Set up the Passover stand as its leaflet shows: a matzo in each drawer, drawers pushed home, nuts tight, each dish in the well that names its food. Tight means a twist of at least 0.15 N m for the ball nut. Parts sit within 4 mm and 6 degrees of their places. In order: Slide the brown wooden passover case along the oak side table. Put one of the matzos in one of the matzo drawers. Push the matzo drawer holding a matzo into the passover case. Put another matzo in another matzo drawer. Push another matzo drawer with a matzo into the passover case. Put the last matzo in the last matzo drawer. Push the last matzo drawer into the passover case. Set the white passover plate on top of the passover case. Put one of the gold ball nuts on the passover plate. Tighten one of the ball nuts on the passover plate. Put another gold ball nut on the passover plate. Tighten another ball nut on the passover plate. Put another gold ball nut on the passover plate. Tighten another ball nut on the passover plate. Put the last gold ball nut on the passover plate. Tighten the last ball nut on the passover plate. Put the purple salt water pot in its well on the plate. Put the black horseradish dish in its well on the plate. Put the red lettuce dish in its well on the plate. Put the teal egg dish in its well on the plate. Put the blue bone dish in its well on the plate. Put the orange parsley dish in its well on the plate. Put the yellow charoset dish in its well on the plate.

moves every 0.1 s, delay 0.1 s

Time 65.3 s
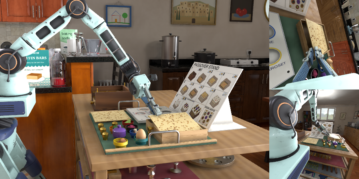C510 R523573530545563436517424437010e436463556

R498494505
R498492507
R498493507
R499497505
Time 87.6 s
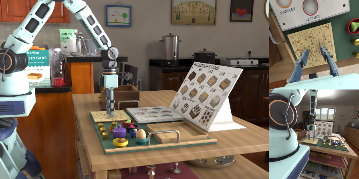C510 R470583572500600499526499404050e421447541

R492502499
R484502499
R479501501
R479501504
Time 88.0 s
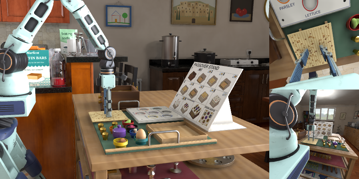C510 R466583571501600499526499404050e419446541

R484501512
R490501518500500501500
R495501520
R497501516
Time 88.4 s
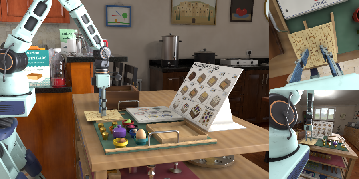C510 R460583577500600499526499403050e416444544

R498501510
hold
hold
hold
R498492502498500499497
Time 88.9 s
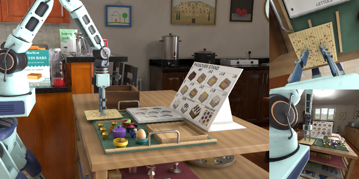C510 R460583580500600499526499403049e416445546

R496484506494499496490
R490483515484497491488e482492529
R485487524475496486484e490499542
R485492528471496482500e500510552
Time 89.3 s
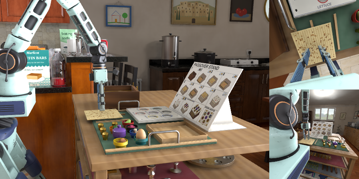C510 R456577585509598483528481406036e410442557

R486495527470496481491e507521563
R485501528470496482500
R484508530471496483500
R485512526478497488500
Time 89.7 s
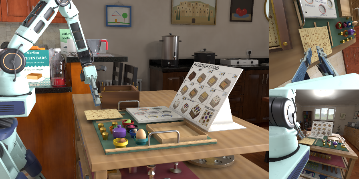C510 R450576595533580449523441422023e412450578

R488511519487498493500
R494507508494499497500
hold
hold
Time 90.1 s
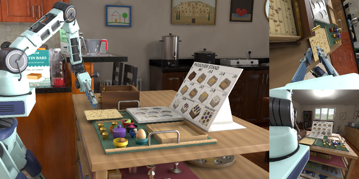C510 R445580604544561434516423439023e412465599

R500500500
hold
R502506497
R505512491
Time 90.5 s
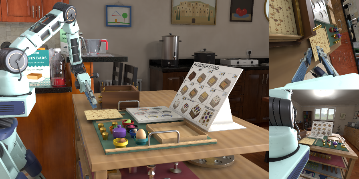C510 R445580604544561434516423439023e412465599

R505513489
R504509489
R502505493
hold
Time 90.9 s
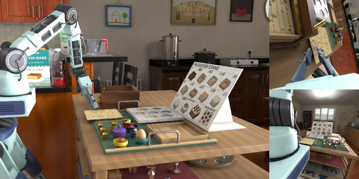C510 R447585600544561434517423439023e414467599

hold
R500499500500500500477
hold
R500500500
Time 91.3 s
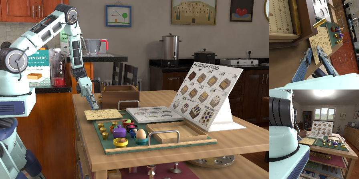C510 R447585599544561434517423439020e415467599

hold
hold
hold
R499497501500500500500
